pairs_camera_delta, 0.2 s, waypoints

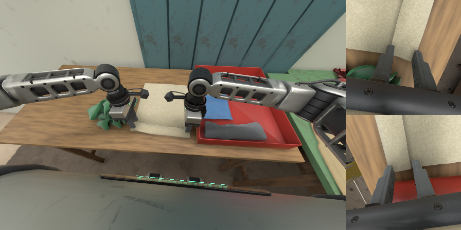R 61 45 472, -6 64 76, 5 -76 64, 28. L -165 29 485, 9 64 76, -7 76 -64, 28. Base. Head 5 58. Camera 1270, 0 -53 -85

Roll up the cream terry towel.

R: position x=+0 y=-15 z=-12 rotation rx=+2.0 ry=+0.0 rz=+0.0 grip=+6 | L: position x=+0 y=-14 z=-12 rotation rx=+2.0 ry=+0.0 rz=+0.0 grip=+6 | base forward=+0 left=+0 turn_left=+0.0
